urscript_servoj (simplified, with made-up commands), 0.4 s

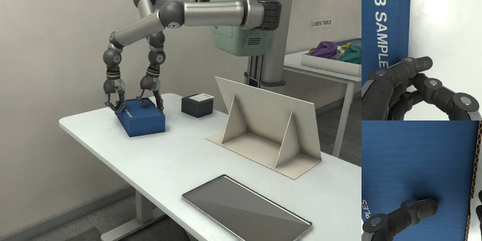R joints 98 11 -122 108 -59 -17 2, 486 -33 832, 26 1 -97, -96 -4 -26, 52, tips 0 8 129, 23 79 145, 0 78 145, -23 77 145. L joints 93 -11 -128 50 -60 26 -20, 619 -28 832, 0 0 -100, 100 6 0, 0, tips 0 -2 141, 23 3 144, 0 -10 149, -23 1 144. Torso joints 737. Base. Camera 822 1363 1361, -32 -87 -38, -94 34 2
right: servoj([1.7117, 0.1910, -2.1332, 1.8897, -1.0273, -0.2951, 0.0429])
right: rq_move(150)
right: set_thumb([0.000, 0.008, 0.129])
right: set_index([0.023, 0.079, 0.145])
right: set_middle([0.000, 0.078, 0.145])
right: set_ring([-0.023, 0.077, 0.145])
left: servoj([1.6232, -0.1898, -2.2422, 0.8770, -1.0487, 0.4570, -0.3423])
left: rq_move(255)
left: set_thumb([0.000, -0.002, 0.141])
left: set_index([0.023, 0.003, 0.144])
left: set_middle([0.000, -0.010, 0.149])
left: set_ring([-0.023, 0.001, 0.144])
set_torso([0.737])
set_base([0.000, 0.000, 0.0000])

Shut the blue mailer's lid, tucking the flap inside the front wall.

right: servoj([1.7086, 0.1903, -2.1352, 1.8880, -1.0252, -0.2959, 0.0414])
right: rq_move(157)
right: set_thumb([0.000, 0.011, 0.128])
right: set_index([0.023, 0.078, 0.145])
right: set_middle([0.000, 0.077, 0.145])
left: servoj([1.6183, -0.1887, -2.2419, 0.8830, -1.0442, 0.4455, -0.3375])
left: set_thumb([0.000, -0.008, 0.138])
left: set_index([0.023, 0.004, 0.143])
left: set_middle([0.000, 0.004, 0.143])
left: set_ring([-0.023, 0.002, 0.143])
set_base([0.000, 0.000, -0.0001])
